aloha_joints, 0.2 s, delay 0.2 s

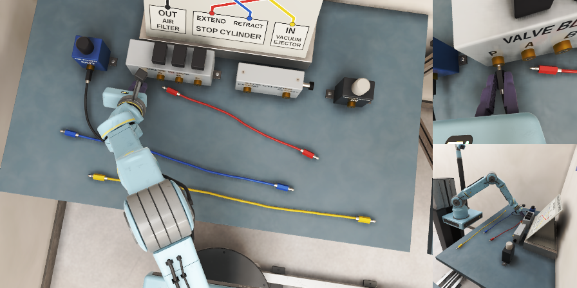R joints -25 49 12 96 82 -38 138, 663 296 43, 74 -1 -67, -2 -100 -1, 14. Torso joints 513. Camera 389 55 1105, 14 2 -99, 14 -99 0
[-0.435, 0.861, 0.209, 1.679, 1.428, -0.659, 2.412, 0.20, 0.513]

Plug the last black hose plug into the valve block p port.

[-0.425, 0.893, 0.202, 1.603, 1.465, -0.631, 2.333, 0.00, 0.513]
